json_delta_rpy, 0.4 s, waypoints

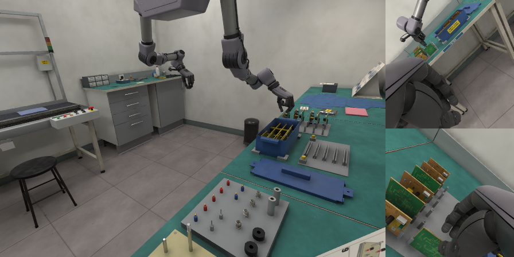R 459 -357 100, 1 -5 -100, 10 -99 5, 13, tips 15 33 124, 22 61 125, 5 61 125, -11 40 66, -27 38 59. L 408 324 196, 5 -9 -99, 10 99 -9, 8, tips 15 -35 124, 21 -58 125, 5 -58 125, -11 -40 66, -27 -38 59. Base. Camera -670 -659 427, 69 62 -36, 65 -76 -6

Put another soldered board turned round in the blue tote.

{"right": {"position": {"x": 0.1, "y": -0.2, "z": -16.3}, "rotation": {"roll": 0.0, "pitch": 0.0, "yaw": 0.1}, "thumb": {"thumb_x": 0.1, "thumb_y": -0.1, "thumb_z": 0.0}, "index": {"index_x": -0.1, "index_y": 0.1, "index_z": 0.0}, "middle": {"middle_x": 0.0, "middle_y": -0.4, "middle_z": 0.0}, "ring": {"ring_x": -0.1, "ring_y": -0.2, "ring_z": -0.1}, "little": {"little_x": -0.3, "little_y": -0.1, "little_z": 0.1}}, "left": {"position": {"x": -0.1, "y": 0.0, "z": 0.0}, "thumb": {"thumb_x": -0.3, "thumb_y": -0.4, "thumb_z": 0.1}, "index": {"index_x": -0.2, "index_y": -0.1, "index_z": 0.0}, "middle": {"middle_x": 0.0, "middle_y": -0.1, "middle_z": 0.0}, "ring": {"ring_x": -0.1, "ring_y": 0.0, "ring_z": 0.1}, "little": {"little_x": -0.5, "little_y": 0.1, "little_z": -0.5}}}
